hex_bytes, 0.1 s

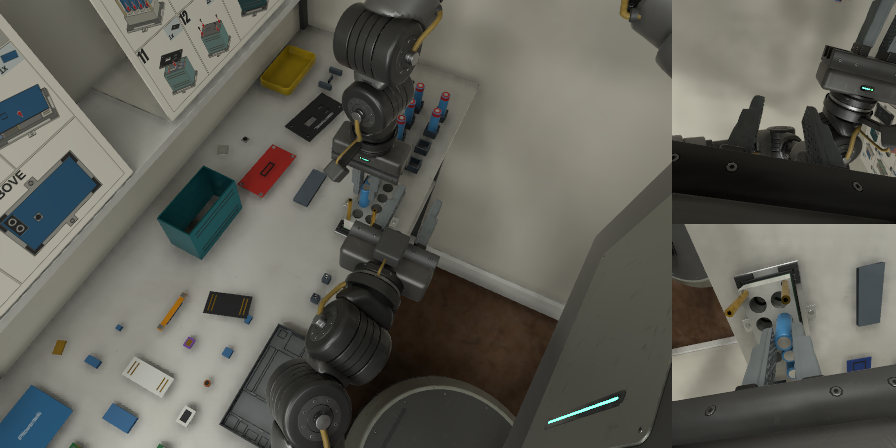R 65 649 455, 0 100 -1, -89 0 45, 17. L 118 515 339, 45 1 90, -90 0 45, 40. Base. Camera 1585, 2 86 51, 100 -2 0

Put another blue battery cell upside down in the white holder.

800800827800800800EAD800800800800800800A2C800800800
